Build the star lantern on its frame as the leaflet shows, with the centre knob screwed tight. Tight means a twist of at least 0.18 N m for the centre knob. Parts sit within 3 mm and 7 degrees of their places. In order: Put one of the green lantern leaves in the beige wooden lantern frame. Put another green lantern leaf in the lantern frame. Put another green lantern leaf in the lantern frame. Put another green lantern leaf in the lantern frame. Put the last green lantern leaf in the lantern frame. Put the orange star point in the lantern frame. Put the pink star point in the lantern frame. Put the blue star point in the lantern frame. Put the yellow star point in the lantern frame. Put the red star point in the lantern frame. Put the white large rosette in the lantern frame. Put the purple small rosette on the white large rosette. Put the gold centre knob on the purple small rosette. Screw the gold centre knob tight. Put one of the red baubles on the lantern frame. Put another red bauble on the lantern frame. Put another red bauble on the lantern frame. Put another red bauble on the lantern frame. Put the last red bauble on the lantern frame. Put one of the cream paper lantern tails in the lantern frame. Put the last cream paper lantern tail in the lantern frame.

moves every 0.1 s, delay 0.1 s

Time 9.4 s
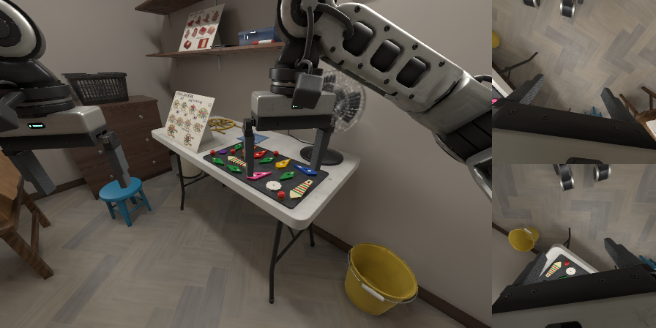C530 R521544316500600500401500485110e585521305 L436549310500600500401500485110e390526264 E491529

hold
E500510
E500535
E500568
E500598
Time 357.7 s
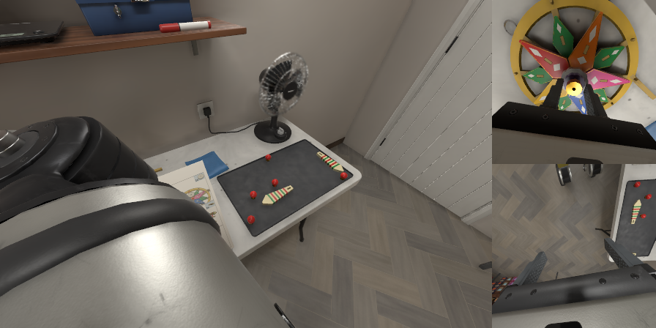C546 R589537262500600500434500575110e614514203 L371634339500600499560501580040e397547280 E549546

L501500500500485500500
L501500499500479500500
L500500499500468500500
L499501500500457500500
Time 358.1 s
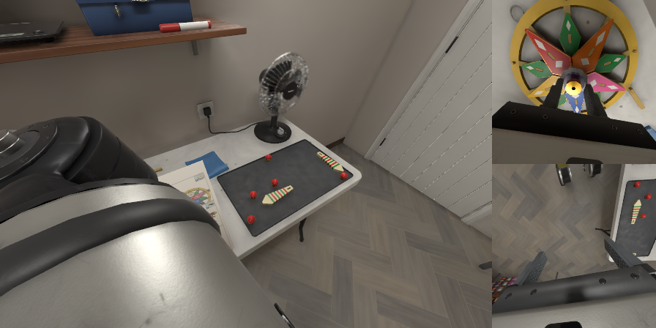C546 R589537262500600500434500575110e614514203 L371634339500600499536501593040e397547280 E549546

L500501500500451500500
L501500500500450500500
L500500500500450500500
L500500500500450500500
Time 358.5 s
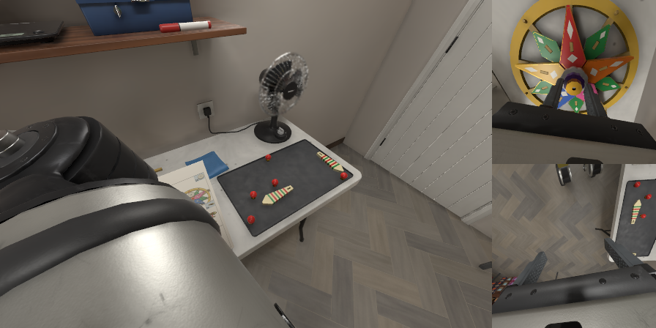C546 R589537262500600500434500575110e614514203 L371634339500600500456500590040e397547280 E549546

L501500501500450500500
L500499500499450500500
L500499500499450500500
L500500500500450501500
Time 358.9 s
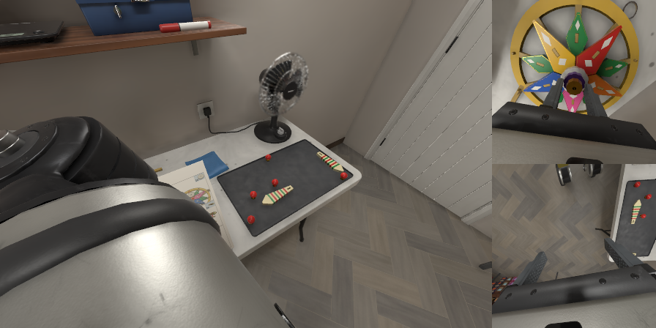C546 R589537262500600500434500575110e614514203 L371634339501600499406501535040e397547280 E549546

L500500500500451501500
L500500499500450500500
L500500500500450500500
L500501500500450500500
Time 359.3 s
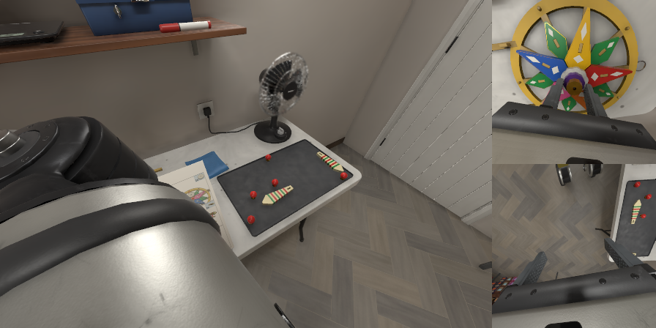C546 R589537262500600500434500575110e614514203 L371634339500600500408500461040e397547280 E549546

L500501500500450500500
L500500500500450500500
L500500500500450500500
L500500500500450500500
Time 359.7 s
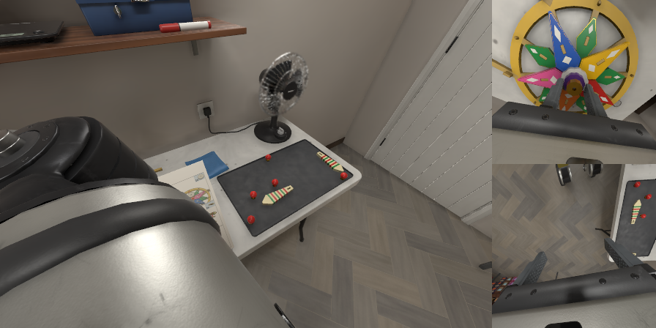C546 R589537262500600500434500575110e614514203 L371634339500600500451500413040e397547280 E549546

L500500500500450500500
L500500500500450500500
L500500500500451500500
L500500500500451500500
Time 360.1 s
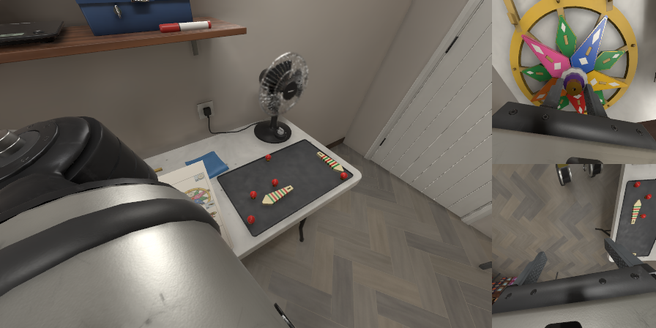C546 R589537262500600500434500575110e614514203 L371634339500600500524500403040e397547280 E549546

L500500500499450500500
L500500500499451500500
L500500500500457500500
L500500500500466501500
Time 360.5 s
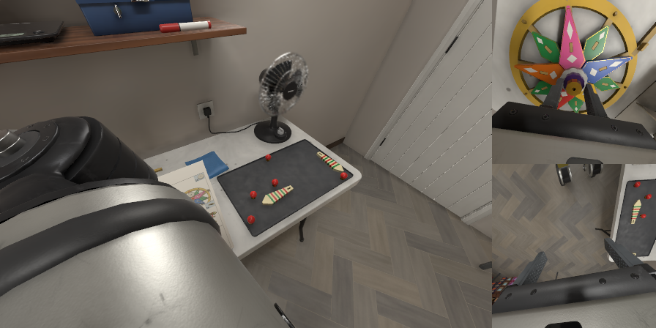C546 R589537262500600500434500575110e614514203 L371634339501600499587499450040e397547280 E549546

L500499500500480501500
hold
hold
hold
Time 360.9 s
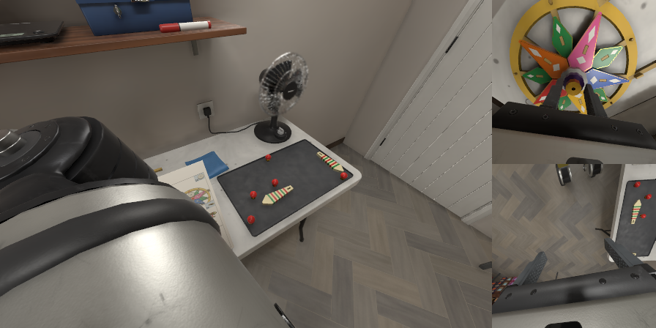C546 R589537262500600500434500575110e614514203 L371634339500600500594500466040e397546280 E549546

L500500500500500500460
hold
hold
hold
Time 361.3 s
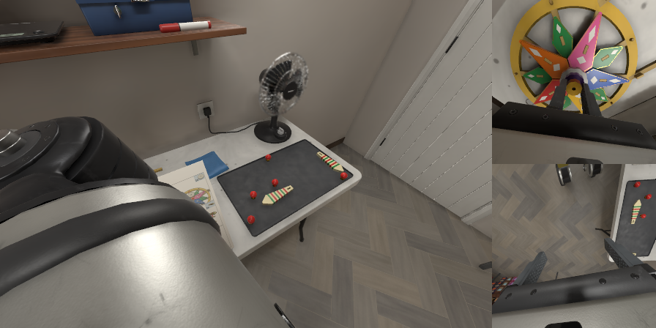C546 R589537262500600500434500575110e613514203 L371634339500600500594500466027e397546280 E549546

L500501500
L500502500
L500503500
L500504500
hold
L500503500
L500503500500503500500
L500503500500509500500
L500503500500515500500
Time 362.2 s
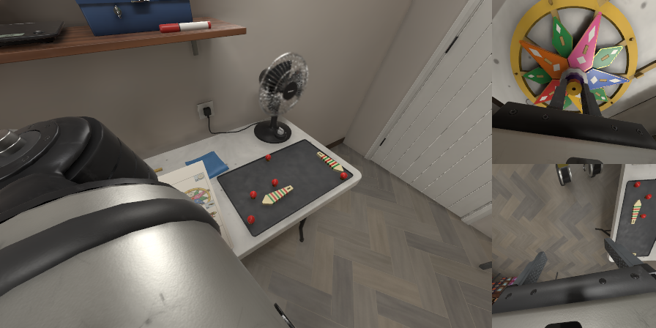C546 R589537262500600500434500575110e614515203 L371634339500600500593500463027e397547280 E549546

L500503500500522499500
L500503500500529499500
L500503500500534500500
L500503500500538500500
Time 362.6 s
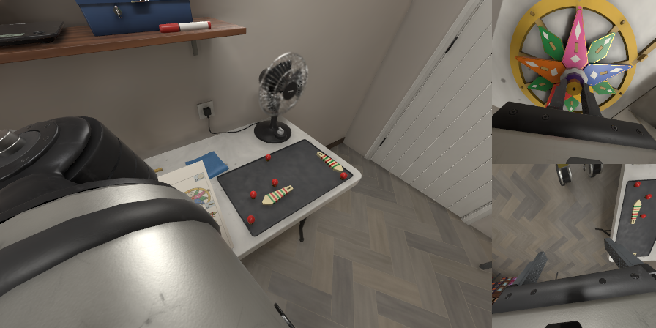C546 R589537262500600500434500575110e613514203 L371634339500600500569500428027e397547280 E549546

L500503500500540500500
L500503500500540500500
L500503500500539499500
L500503500500539499500
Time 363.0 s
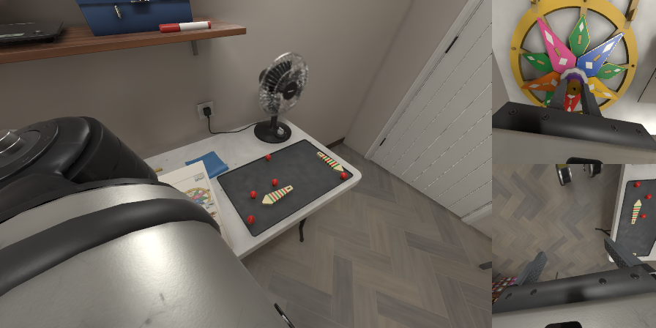C546 R589537262500600500434500575110e613514203 L371634339500600499517499401027e397547280 E549546

L500503500500540500500
L500503500500540500500
L500503501500540500500
L500503501500540500500
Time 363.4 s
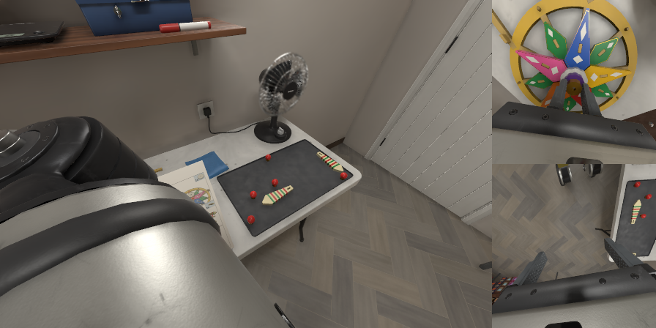C546 R589537262500600500434500575110e613514203 L371634339500600499459499409027e397547280 E549546

L500503501500540499500
L500503501500539499500
L500503501500539500500
L500503501501540500500
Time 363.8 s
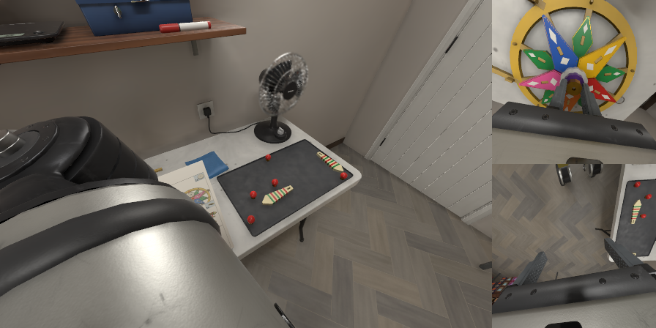C546 R589537262500600500434500575110e613514203 L371634339500600499420500440027e397547280 E549546

L500503501501540500500
L500503501500540499500
L500503501500540499500
L500502501500540500500
